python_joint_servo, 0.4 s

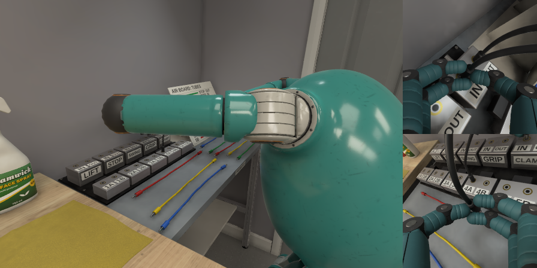R joints 90 61 -75 128 -143 34 -11, 465 44 976, 43 76 -49, 68 -63 -37, 0, tips 0 -8 130, 12 12 132, -12 3 129. L joints 91 57 -76 77 -64 31 -99, 680 89 934, 43 -67 -61, -62 -71 33, 0, tips 0 9 130, 12 -12 132, -12 -5 129. Torso joints 441. Base. Camera -151 655 1262, 65 -69 -33, -72 -69 3
right.servo_j([1.567, 1.058, -1.315, 2.237, -2.494, 0.599, -0.194])
right.gripper.move(0.000)
right.move_thumb(0.000, -0.008, 0.130)
right.move_index(0.012, 0.012, 0.132)
right.move_middle(-0.012, 0.003, 0.129)
left.servo_j([1.590, 0.996, -1.325, 1.345, -1.109, 0.548, -1.732])
left.gripper.move(0.000)
left.move_thumb(0.000, 0.009, 0.130)
left.move_index(0.012, -0.012, 0.132)
left.move_middle(-0.012, -0.005, 0.129)
torso.move(0.441)
base.move(0.000, 0.000, 0.000)

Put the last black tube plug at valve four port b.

right.servo_j([1.568, 1.058, -1.315, 2.236, -2.493, 0.598, -0.195])
right.move_thumb(0.000, 0.004, 0.120)
right.move_index(0.012, -0.008, 0.117)
right.move_middle(-0.012, 0.010, 0.134)
left.servo_j([1.576, 0.986, -1.324, 1.336, -1.110, 0.542, -1.743])
left.move_thumb(0.000, -0.005, 0.119)
left.move_index(0.012, 0.010, 0.114)
left.move_middle(-0.012, -0.011, 0.133)
